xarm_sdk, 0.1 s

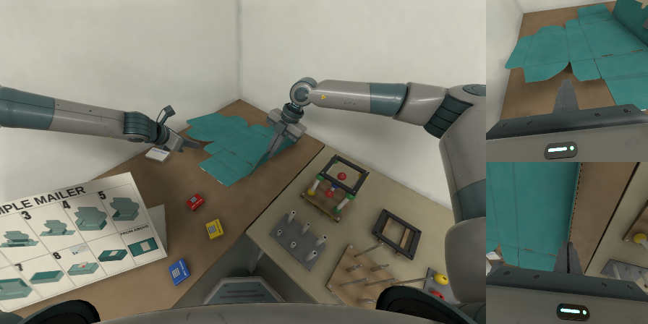R 594 -122 118, -9 30 -95, -70 -70 -16, 2. L 657 173 114, 48 -43 -77, -67 -75 0, 0. Base. Head -2 50. Camera 133 -2 628, 64 -2 -77, -4 -100 0
right.set_servo_cartesian([594.2, -121.7, 117.7, -170.7, 15.7, -42.6])
right.set_gripper_position(16)
left.set_servo_cartesian([657.5, 173.2, 114.4, -180.0, -40.0, -41.8])
left.set_gripper_position(0)
base.move(0.0, 0.0, 0.0)
head.move(-2.0, 50.0)

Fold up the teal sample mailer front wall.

right.set_servo_cartesian([595.1, -121.7, 120.8, -171.0, 16.8, -42.6])
right.set_gripper_position(0)
left.set_servo_cartesian([657.4, 173.3, 114.5, -180.0, -40.0, -41.7])
base.move(-0.1, 0.0, 0.0)
